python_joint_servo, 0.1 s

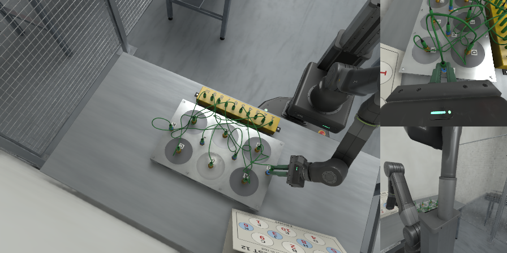R joints -9 40 106 -62 54 136, 531 -117 102, 12 -70 -70, -99 -17 0, 12. Torso joints 431. Base. Camera 906 -300 1195, -34 -17 -93, -44 90 0
arm.servo_j([-0.159, 0.691, 1.858, -1.076, 0.941, 2.381])
arm.gripper.move(0.012)
torso.move(0.431)
base.move(0.000, 0.000, 0.000)

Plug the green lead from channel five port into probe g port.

arm.servo_j([-0.159, 0.699, 1.856, -1.076, 0.940, 2.382])
arm.gripper.move(0.000)
